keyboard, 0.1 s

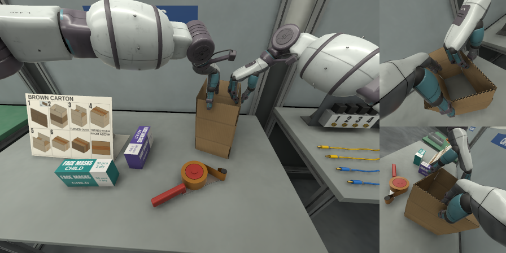R 216 303 581, 0 100 0, -98 0 21, 0, tips 22 49 153, 31 67 154, 6 66 155. L 96 289 571, 10 99 -3, -28 0 -96, 119, tips 22 15 151, 30 -129 154, 6 -130 155. Base. Head 0 38. Camera 566, 0 62 79, 100 0 0

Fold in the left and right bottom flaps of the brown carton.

L> w2 x1
